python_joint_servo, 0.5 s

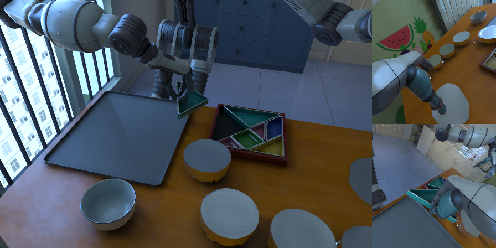R joints 80 26 -91 117 82 -52 -34, 377 162 111, -4 8 -100, -46 88 9, 0, tips 21 49 152, 28 66 155, 7 65 154. L joints -1 48 54 98 73 -86 -34, 420 764 229, 0 0 -100, -98 18 0, 119, tips 21 13 152, 30 -130 154, 6 -130 154. Torso joints 505. Camera 1086 469 596, -74 -29 -62, -38 93 2
right.servo_j([1.401, 0.454, -1.597, 2.038, 1.438, -0.916, -0.597])
right.gripper.move(0.000)
right.move_thumb(0.021, 0.049, 0.152)
right.move_index(0.028, 0.066, 0.155)
right.move_middle(0.007, 0.065, 0.154)
left.servo_j([-0.017, 0.841, 0.935, 1.712, 1.268, -1.498, -0.596])
left.gripper.move(0.119)
left.move_thumb(0.021, 0.013, 0.152)
left.move_index(0.030, -0.130, 0.154)
left.move_middle(0.006, -0.130, 0.154)
torso.move(0.505)

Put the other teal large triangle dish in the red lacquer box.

right.servo_j([1.338, 0.317, -1.586, 2.008, 1.131, -0.895, -0.203])
right.move_thumb(0.025, 0.080, 0.138)
right.move_index(0.029, 0.043, 0.144)
right.move_middle(0.007, 0.055, 0.149)
